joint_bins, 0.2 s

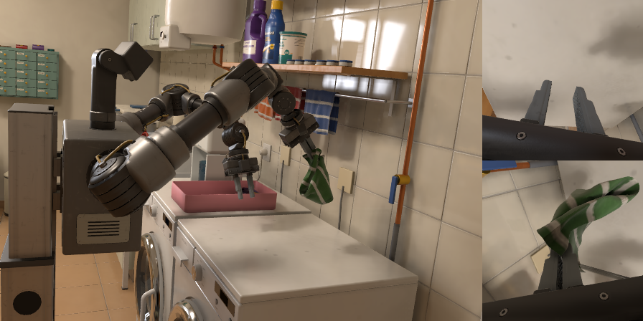R joints 129 -8 -112 63 -67 11 73, 683 28 1147, 63 6 -77, -77 -1 -63, 3. L joints 119 39 -112 110 -54 19 76, 535 180 976, 13 -39 -91, 99 2 13, 30. Torso joints 637. Base. Camera -50 -1242 1375, 36 92 -18, 93 -35 8

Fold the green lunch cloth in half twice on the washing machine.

127 131 134 137 121 136 133 0 131 123 121 123 131 131 128 77 128 128 128 128
